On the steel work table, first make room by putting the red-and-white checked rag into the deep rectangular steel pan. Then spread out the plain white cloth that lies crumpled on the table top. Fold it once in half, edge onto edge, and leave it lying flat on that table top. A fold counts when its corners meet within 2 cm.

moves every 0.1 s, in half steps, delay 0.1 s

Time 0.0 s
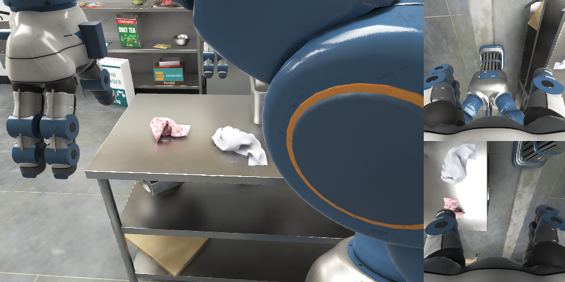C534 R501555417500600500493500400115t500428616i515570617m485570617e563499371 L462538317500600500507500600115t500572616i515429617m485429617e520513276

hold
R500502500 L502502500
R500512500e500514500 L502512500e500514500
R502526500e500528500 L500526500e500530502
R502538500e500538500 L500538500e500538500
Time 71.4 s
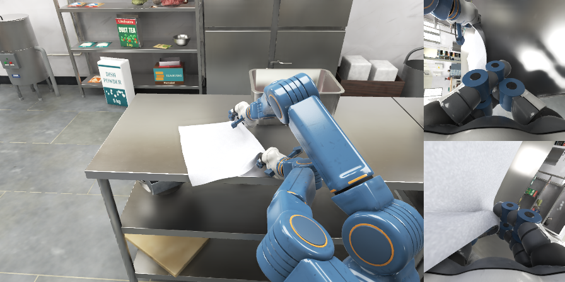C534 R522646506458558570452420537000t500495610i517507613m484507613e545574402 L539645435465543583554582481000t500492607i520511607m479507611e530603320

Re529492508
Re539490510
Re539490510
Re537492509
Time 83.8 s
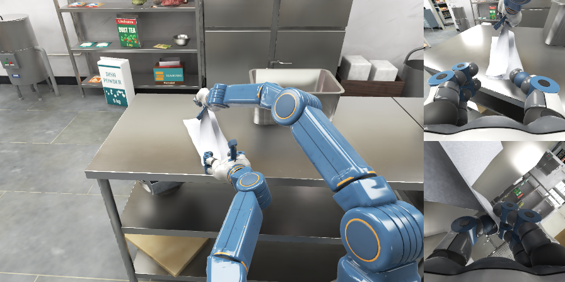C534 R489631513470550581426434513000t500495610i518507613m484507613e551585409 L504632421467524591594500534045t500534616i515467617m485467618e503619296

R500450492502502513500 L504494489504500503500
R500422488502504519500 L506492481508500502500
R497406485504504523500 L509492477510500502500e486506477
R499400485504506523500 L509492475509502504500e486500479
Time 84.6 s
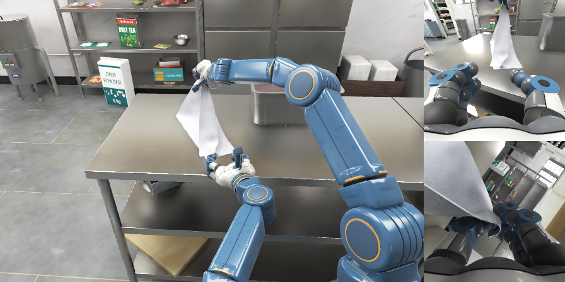C534 R488598508462537585448416514000t500495610i517507613m484507613e556567402 L506630413467513593594500533045t500534616i515467617m485467618e499622289

R500400482503506525500 L507490477510502502500e490506480
R500402469503506527500 L507490475512500502500e489496482
R504408460505504527500 L509490475511500504500e491504482
R506420450504498523500 L507490475511500504500e493512482
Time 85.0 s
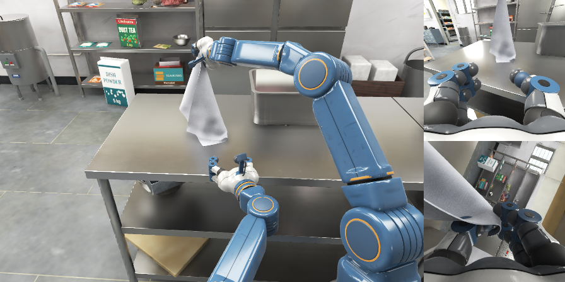C534 R488577504459528587467407514000t500495610i518507613m484507613e559558396 L508628408467505594595500533045t500534616i515467617m485467618e497623285

R509434445500490518500 L506490479511500504500e493510482
R512450437497480516500 L506492481509500504500e494504487
R512462431496472511500 L505494483509500504500e494504487
R513472425496470509500 L505492483509500504500e496504487
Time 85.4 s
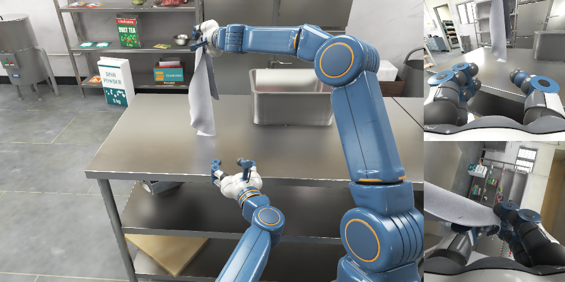C534 R490562491449520584481403512000t500495610i518507613m483506613e566547386 L509626403467496594595500533045t500534616i515467617m485467618e495625281

R514480419496472507500 L505494483509500504500e496504489
R517486414496472507500 L503494484512500502500e494502487
R517488412496472509500 L503492484512500502500e496504489
R517490414496472509500 L503492484509500504500
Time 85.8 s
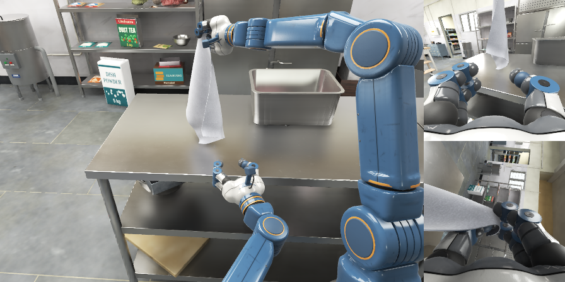C534 R493556474431518570485402511000t500495610i518507613m483507613e574537372 L510624399468488594595500533045t500534616i515467617m485467618e495626279

R514490417498472508500 L503494486509500504500
R512492431499476506500 L504496489507500504500
R510494451497482505500 L504496493506500501500
R505496474 L501498496
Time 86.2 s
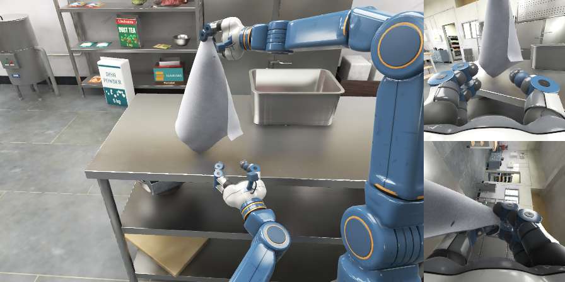C534 R496554456418514555489401510000t500495610i518507613m483507613e578532359 L511623396468481593595500532045t500534616i515467617m485467618e494628276

R502500492500496500500
hold
hold
hold
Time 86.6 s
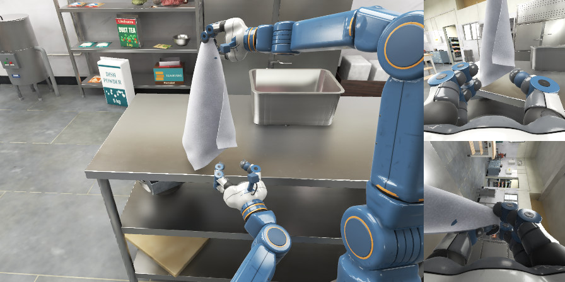C534 R497554452415514551490401510000t500495610i518507613m483507613e578531357 L511623396468479593595500533045t500534616i515467617m485467618e494629276

hold
hold
hold
hold
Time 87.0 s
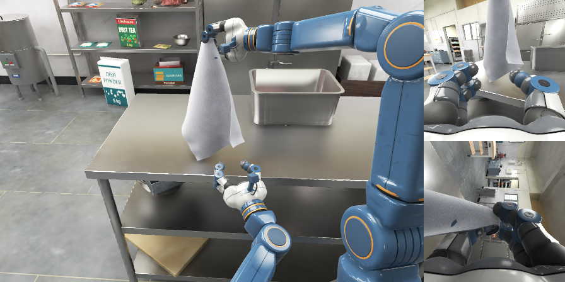C534 R497554452415514551490401510000t500495610i518507613m483507613e578531357 L511623396468479593595500533045t500534616i515467617m485467618e494629276

R500498500
hold
hold
hold
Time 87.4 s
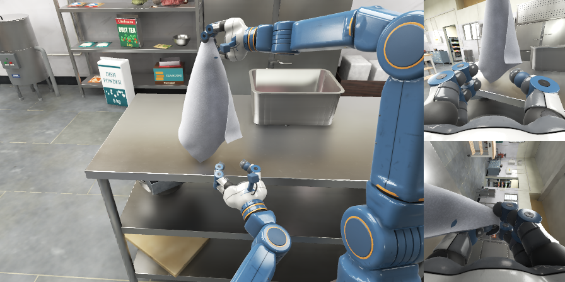C534 R497553452415514551490401510000t500495610i518507613m483507613e578531357 L511623396468479593595500533045t500534616i515467617m485467618e494629276

hold
hold
hold
hold
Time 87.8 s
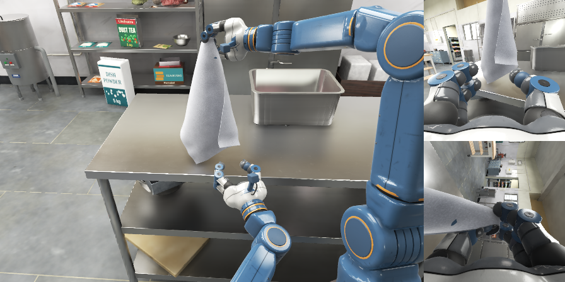C534 R497553452415514551490401510000t500495610i518507613m483507613e578531357 L511623396468479593595500533045t500534616i515467617m485467618e494629276

hold
hold
hold
hold
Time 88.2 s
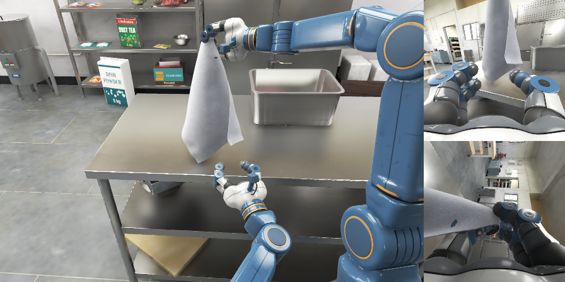C534 R497553452415514551490401510000t500495610i518507613m483507613e578531357 L511623396468479593595500533045t500534616i515467617m485467618e494629276

hold
hold
hold
hold
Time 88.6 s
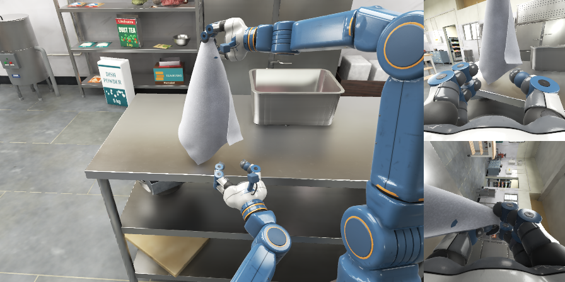C534 R497553452415514551490401510000t500495610i518507613m483507613e578531357 L511623396468479593595500533045t500534616i515467617m485467618e494629276

hold
hold
hold
hold
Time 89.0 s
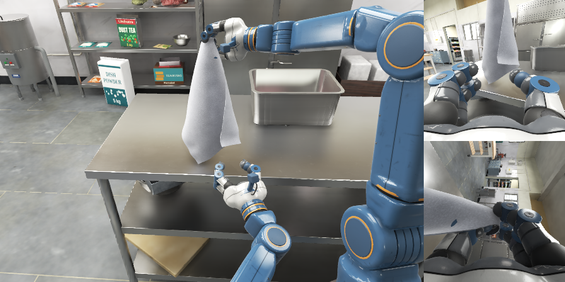C534 R497553452415514551490401510000t500495610i518507613m483507613e578531357 L511623396468479593595500533045t500534616i515467617m485467618e494629276

hold
hold
hold
hold
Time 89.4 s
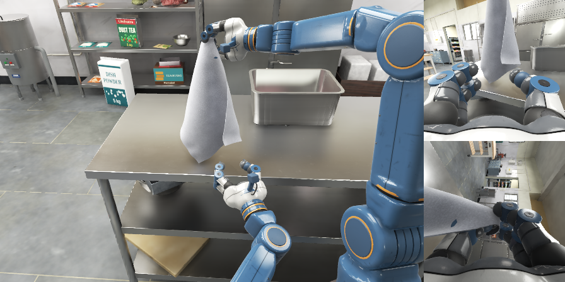C534 R497553452415514551490401510000t500495610i518507613m483507613e578531357 L511623396468479593595500533045t500534616i515467617m485467618e494629276

hold
hold
hold
hold
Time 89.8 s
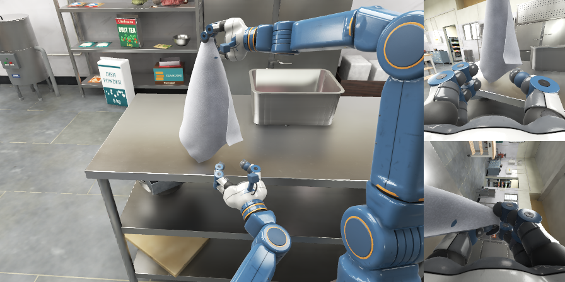C534 R497553452415514551490401510000t500495610i518507613m483507613e578531357 L511623396468479593595500533045t500534616i515467617m485467618e494629276

hold
hold
hold
hold
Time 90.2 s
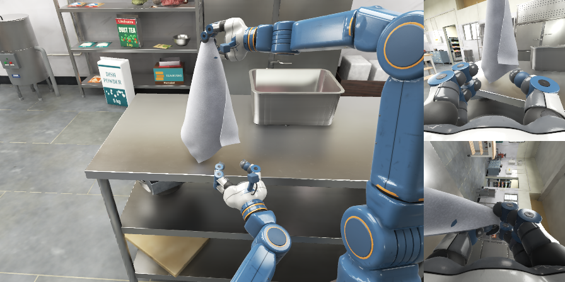C534 R497553452415514551490401510000t500495610i518507613m483507613e578531357 L511623396468479593595500533045t500534616i515467617m485467618e494629276

hold
hold
hold
hold
